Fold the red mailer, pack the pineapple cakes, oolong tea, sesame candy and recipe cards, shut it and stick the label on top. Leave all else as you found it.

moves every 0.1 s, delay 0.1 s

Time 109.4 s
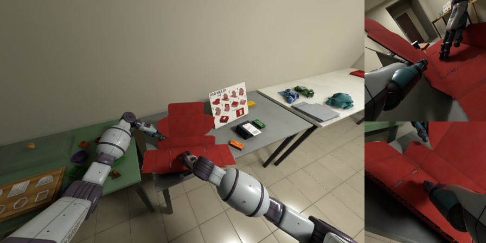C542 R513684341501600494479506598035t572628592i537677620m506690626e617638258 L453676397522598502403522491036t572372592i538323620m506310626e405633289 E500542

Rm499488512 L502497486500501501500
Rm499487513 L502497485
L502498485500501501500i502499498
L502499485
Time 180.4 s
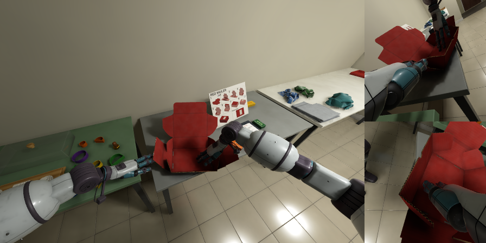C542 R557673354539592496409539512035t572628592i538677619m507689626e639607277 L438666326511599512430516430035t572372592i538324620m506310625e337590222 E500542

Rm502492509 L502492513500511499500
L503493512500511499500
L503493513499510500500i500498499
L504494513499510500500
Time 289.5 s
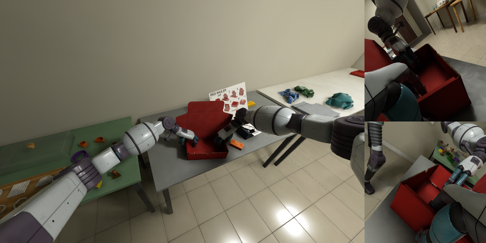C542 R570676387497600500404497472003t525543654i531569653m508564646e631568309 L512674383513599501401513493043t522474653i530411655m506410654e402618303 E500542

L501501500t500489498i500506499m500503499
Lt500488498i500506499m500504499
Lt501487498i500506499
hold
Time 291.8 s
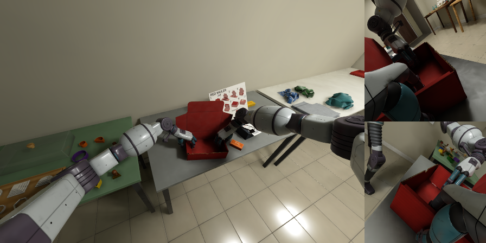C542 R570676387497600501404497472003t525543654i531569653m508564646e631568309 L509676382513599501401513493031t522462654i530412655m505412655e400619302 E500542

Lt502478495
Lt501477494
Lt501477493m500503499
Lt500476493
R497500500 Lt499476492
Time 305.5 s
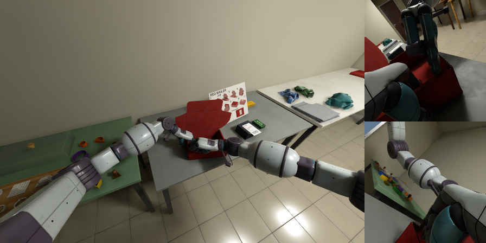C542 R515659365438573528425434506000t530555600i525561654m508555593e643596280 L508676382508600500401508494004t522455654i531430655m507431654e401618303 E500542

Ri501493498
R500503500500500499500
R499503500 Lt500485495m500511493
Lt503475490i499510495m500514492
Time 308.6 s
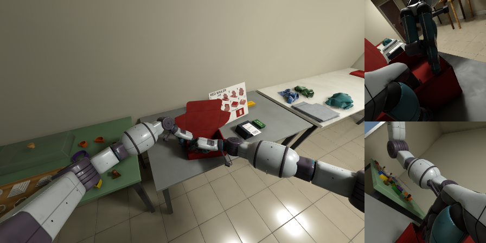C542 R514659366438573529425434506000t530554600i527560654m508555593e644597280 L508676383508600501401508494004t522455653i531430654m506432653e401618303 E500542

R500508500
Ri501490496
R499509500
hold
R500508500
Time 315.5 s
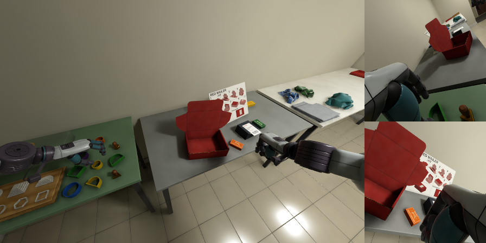C542 R600634343501599517500483599000t529555608i525566655m508554598e673546228 L391638337516597520437526426043t521473653i530410655m506411654e328531222 E500542

Rt494442525i504544497m499570539 L500500500
Rt497461503i506526495
Rt499484497i504514496m500526501
Ri502507498
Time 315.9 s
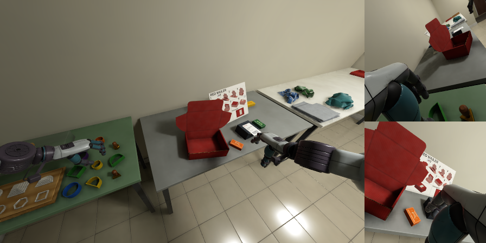C542 R600634343501599517500483599110t522493654i528623656m506622655e673546227 L390638337516597520437526426043t521473653i530410655m506411654e328531221 E500542

Rt500497499
hold
hold
B500498501
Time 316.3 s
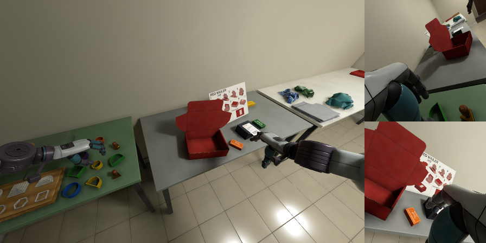C542 R600634343501599517500483599119t521486652i530630653m506630655e673546227 L390638337516597520437526426043t521473653i530410655m506411654e328531221 E500542

B500496502
B501494503
B501493503
B501491504
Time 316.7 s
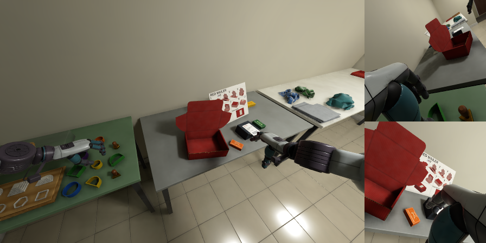C542 R600634343502599517500483599119t521486652i530630653m506630655e673546227 L391638337517597520438526426043t521473653i530410655m506411654e328531222 E500542

B501490505
B501488506
B501486507
B502484507
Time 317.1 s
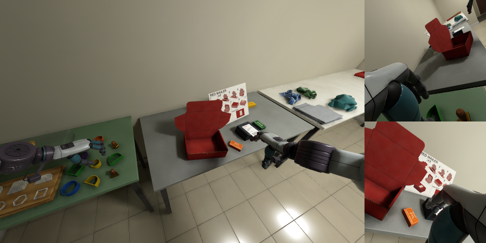C542 R600634343502599517500483599119t521486652i530630653m506630655e673546227 L391638337517597520438526426043t521473653i530410655m506411654e328531222 E500542

B502483508
B502482509
B502480510
R500500500 B502478510
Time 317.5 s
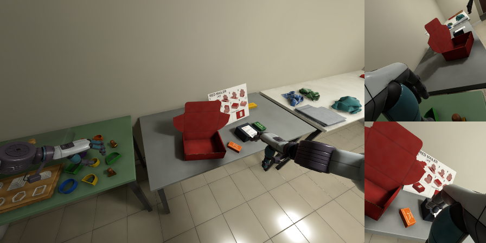C542 R600634343501599517500483599119t521486652i530630653m506630655e672546227 L390638337516597520437526426043t521473653i530410655m506411654e327531222 E500542

B503477511
B503476512
B503474513
B503472513
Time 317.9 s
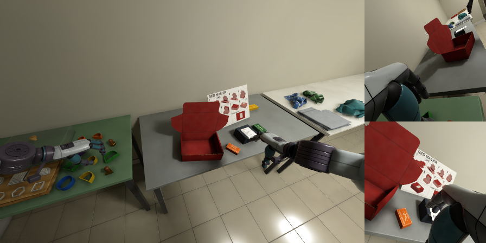C542 R600634343502599517500483599119t521486652i530630653m506630655e672546227 L391638337516597520437526426043t521473653i530410655m506411654e327531222 E500542

B503471514
B503470514
B503469515
B504468515
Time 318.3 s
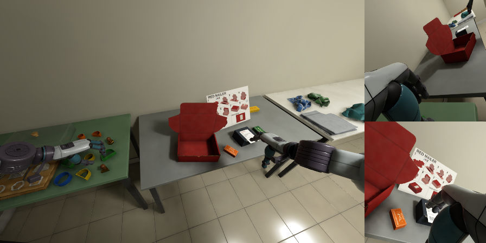C542 R600634343502599517500483599119t521486652i530630653m506630655e673546228 L391638337516597520437526426043t521473653i530410655m506411654e328531222 E500542

B504467516
B504465517
B504464517
B504463517
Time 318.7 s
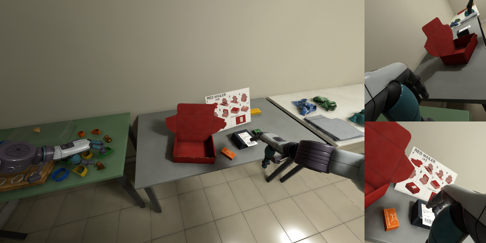C542 R600634343502599517500483599119t521486652i530630653m506630655e671546226 L391638337517597520438526426043t521473653i530410655m506411654e326531222 E500542

B504463518
B505462519
B505461519
B505460519
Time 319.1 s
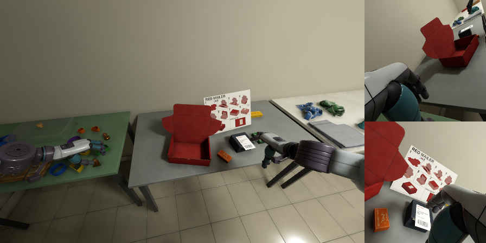C542 R600634343502599517500483599119t521486652i530630653m506630655e671546226 L391638337516597520437526426043t521473653i530410655m506411654e326531223 E500542

B504460519
B505459520
B505458520
B505458520
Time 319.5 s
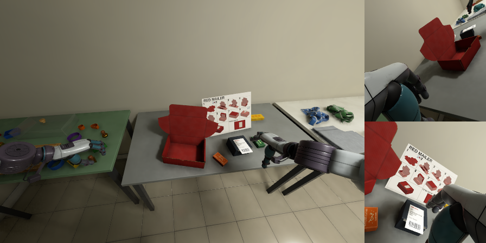C542 R600634343501599517500483599119t521486652i530630653m506630655e671546226 L391638337516597520437526426043t521473653i530410655m506411654e326531223 E500542

B505458520
B505457521
B505456521
B505456521
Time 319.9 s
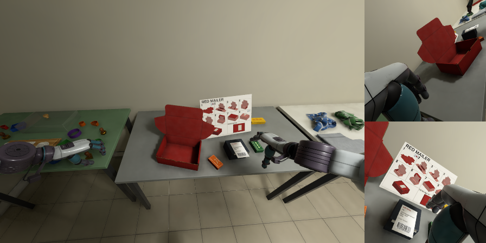C542 R600634343502599517500483599119t521486652i530630653m506630655e671546226 L391638337517597520438526426043t521473653i530410655m506411654e326531223 E500542

B505457521
B505457521
B505457521
B505456521
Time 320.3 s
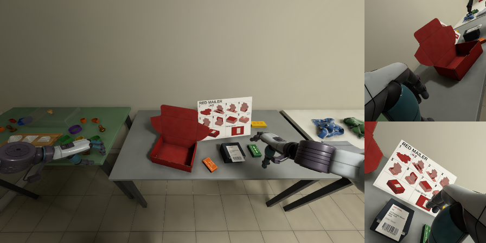C542 R600634343501599517500483599119t521486652i530630653m506630655e671546226 L390638337516597520437526426043t521473653i530410655m506411654e326531223 E500542

B505456521
B505457520
B505457520
B505458520
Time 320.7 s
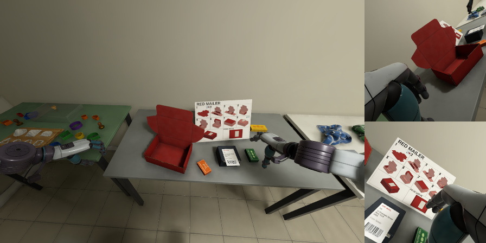C542 R600634343501599517500483599119t521486652i530630653m506630655e671546226 L390638337516597520437526426043t521473653i530410655m506411654e326531223 E500542

B505458521
B505458520
B505459520
B505460519
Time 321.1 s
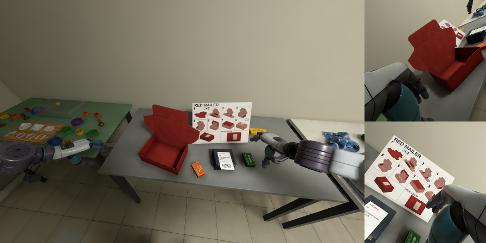C542 R600634343502599517500483599119t521486652i530630653m506630655e671546226 L391638337517597520438526426043t521473653i530410655m506411654e326531222 E500542

B505460519
B504460519
B504461519
B504463518
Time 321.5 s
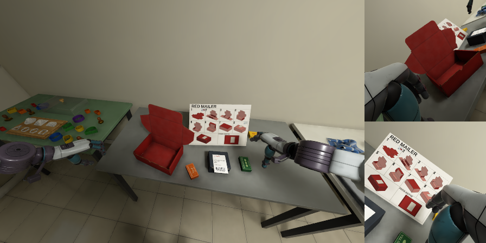C542 R600634343501599517500483599119t521486652i530630653m506630655e671546226 L391638337516597520437526426043t521473653i530410655m506411654e326531222 E500542

B504464517
B504464517
B504465517
B504466517
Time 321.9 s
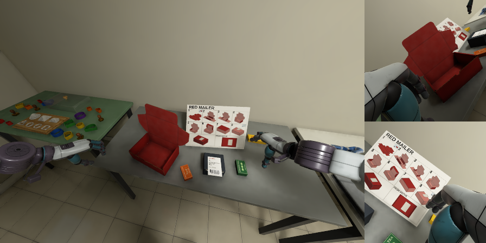C542 R600634343502599517500483599119t521486652i530630653m506630655e671546226 L391638337516597520437526426043t521473653i530410655m506411654e326531222 E500542

B504468516
B504469515
B504470514
B503471514
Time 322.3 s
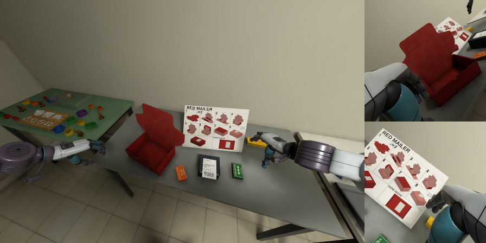C542 R600634343501599517500483599119t521486652i530630653m506630655e671546227 L390638337516597520437526426043t521473653i530410655m506411654e326531222 E500542

B503472513
B503474512
B503475512
B502477511
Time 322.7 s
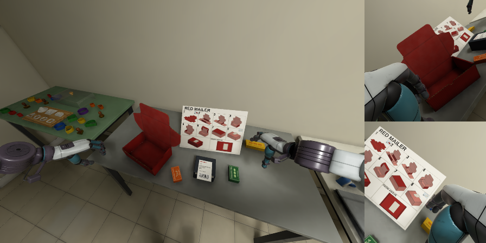C542 R600634343501599517500483599119t521486652i530630653m506630655e672546227 L390638337516597520437526426043t521473653i530410655m506411654e327531222 E500542

B502478511
B502480510
B502481509
B502483508
